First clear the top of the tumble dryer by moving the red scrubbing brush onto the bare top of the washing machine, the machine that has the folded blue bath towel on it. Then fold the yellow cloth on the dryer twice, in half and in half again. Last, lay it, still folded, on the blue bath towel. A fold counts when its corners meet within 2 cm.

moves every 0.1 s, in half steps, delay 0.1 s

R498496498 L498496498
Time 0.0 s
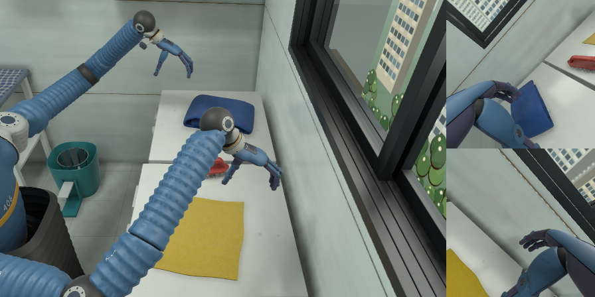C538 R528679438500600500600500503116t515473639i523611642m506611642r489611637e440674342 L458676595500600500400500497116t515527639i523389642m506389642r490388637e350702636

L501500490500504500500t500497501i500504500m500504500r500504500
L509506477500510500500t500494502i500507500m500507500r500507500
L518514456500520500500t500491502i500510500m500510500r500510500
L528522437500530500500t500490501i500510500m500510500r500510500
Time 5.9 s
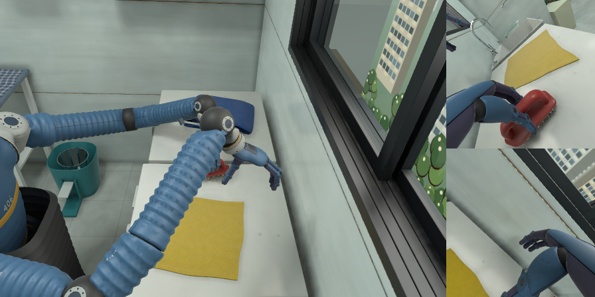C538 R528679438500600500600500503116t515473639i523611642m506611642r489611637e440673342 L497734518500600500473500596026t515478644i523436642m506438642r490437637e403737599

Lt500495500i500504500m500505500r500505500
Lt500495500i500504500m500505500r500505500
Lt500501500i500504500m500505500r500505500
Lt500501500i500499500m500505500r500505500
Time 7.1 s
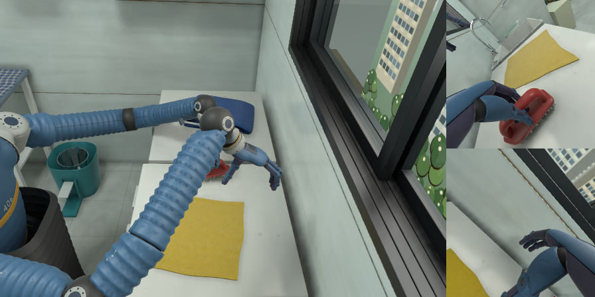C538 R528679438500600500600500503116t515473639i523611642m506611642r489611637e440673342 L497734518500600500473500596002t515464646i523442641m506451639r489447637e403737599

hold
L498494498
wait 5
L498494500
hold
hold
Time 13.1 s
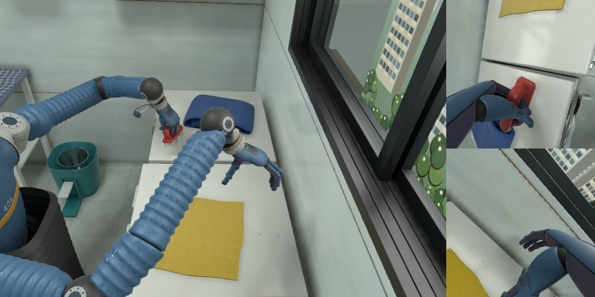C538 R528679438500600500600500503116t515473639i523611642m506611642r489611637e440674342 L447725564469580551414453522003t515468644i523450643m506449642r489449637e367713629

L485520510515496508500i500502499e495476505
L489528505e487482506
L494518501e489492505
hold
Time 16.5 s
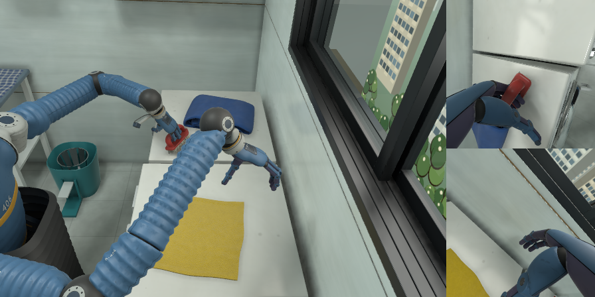C538 R528679438500600500600500503116t515473639i523611642m506611642r489611637e440674342 L447733565472581552412457519066t515496643i522415642m505415642r490417638e363709631

L511512495486498496500i504487502m504494503r500504499
L513510494483496492500i504492501m504496502
L515500494481494488500i500508500m500505500r500502500
L515490494480494483500i498515500m498510499r500500501
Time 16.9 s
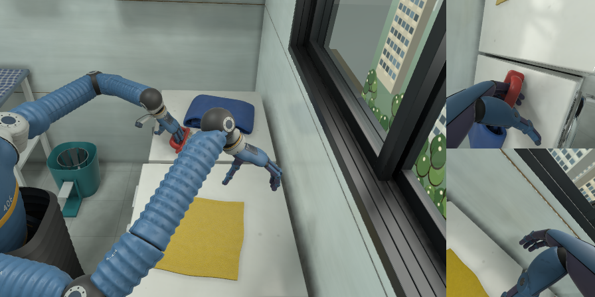C538 R529679438500600500600500503116t515473639i523611642m506611642r489611637e440674342 L450735564476587542409465521072t515496643i525407643m509412644r490421637e359709633

L513490494480496483500i498514499m497509498
L513492496478496481500
L510490497478494481500
L506490499480494481500
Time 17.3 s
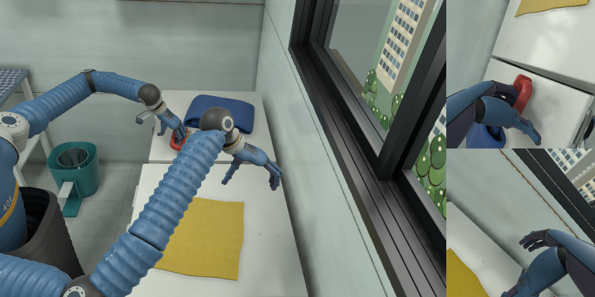C538 R528679438500600500600500503116t515473639i523611642m506611642r489611637e440674342 L454734563488596526404482522060t515496643i523420642m506421642r490420638e351708635

L504488499482496484500
L502486498486496486500
L502476500489496489500i499501500
L500464500491498491500
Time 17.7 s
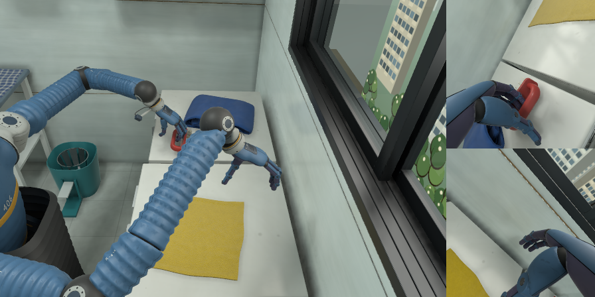C538 R528679438500600500600500503116t515473639i523611642m506611642r489611637e440674342 L455732562496598517402492520060t515496643i523421642m506421642r490420638e344706637

L500448500i500501500
L498440498
L499446496
L498458498
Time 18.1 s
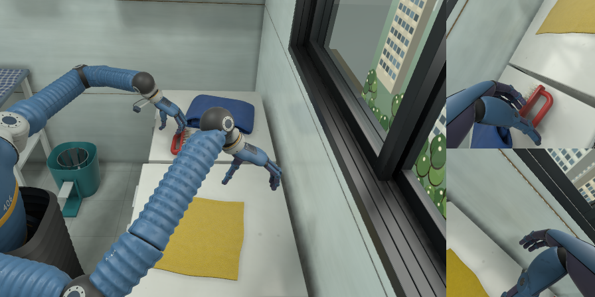C538 R528679438500600500600500503116t515473639i523611642m506611642r489611637e440674342 L455721562498599515402495520060t515496643i523422642m506421642r490420638e345704637

L498476500
hold
hold
Li500499500
Lt500508498i500489499m500496500r500499500
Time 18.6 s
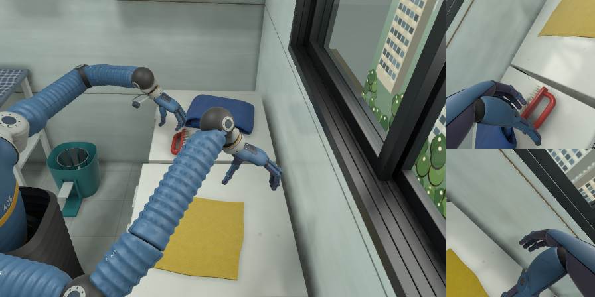C538 R528679438500600500600500503116t515473639i523611642m506611642r489611637e440674342 L455719562498599515402495520060t515496643i523421642m506421642r490420638e346704637

Lt500525494i500472496m500481499r500488499
Lt500539487i500459490m500466494r500473496
Lt501537485i500462487m500458488r500460490
Lt500529484i500475488m500465485r500463487
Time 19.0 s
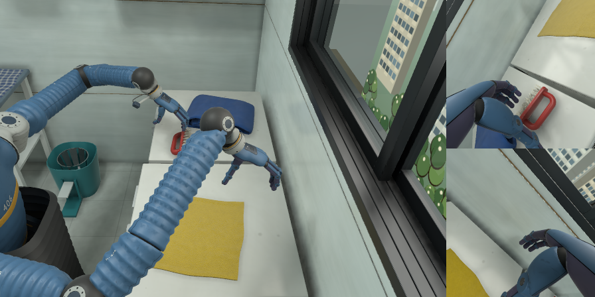C538 R528679438500600500600500503116t515473639i523611642m506611642r489611637e440674342 L455719562498599515402495520116t515534632i523378633m506385636r490391633e346704637

Li500487492
Lr500487493
Lr500493496
L498496498500502498500r500496497
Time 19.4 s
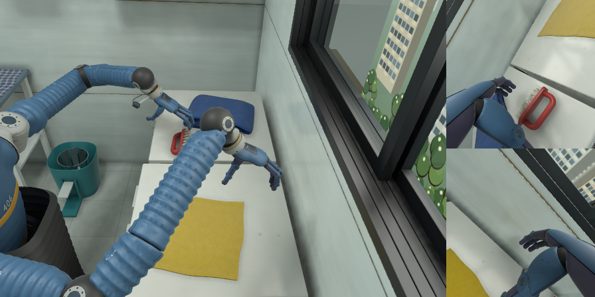C538 R528679438500600500600500503116t515473639i523611642m506611642r489611637e440674342 L455719562498599515402495520116t515550622i523365625m506365625r489365621e346704637

L497496496503510494500
L497498496507518491500
L495500495510526487500
L495500495510532483500
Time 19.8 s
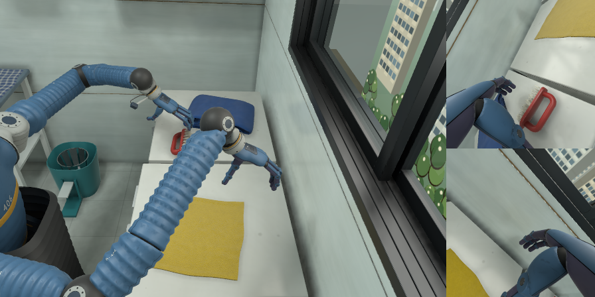C538 R528679438500600500600500503116t515473639i523611642m506611642r489611637e440674342 L455720562508598520406500535116t515550622i523365625m506365625r489364620e343703638

L496500498510534483500
L496500498512534483500
L494502497512534483500
L494502497511532481500
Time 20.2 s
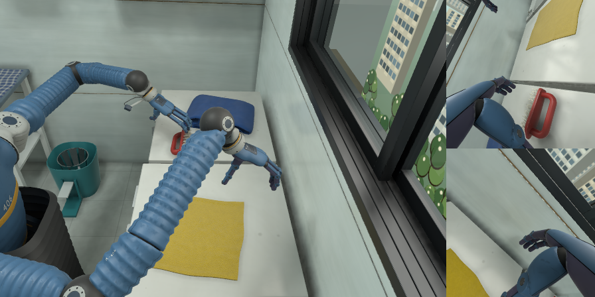C538 R528679438500600500600500503116t515473639i523611642m506611642r489611637e440674342 L456720562523594524416506554116t515550622i523365625m506365625r489364620e334701639

L494502497511532481500
L494502497510534483500
L496502499512534483500
L496504499512534483500
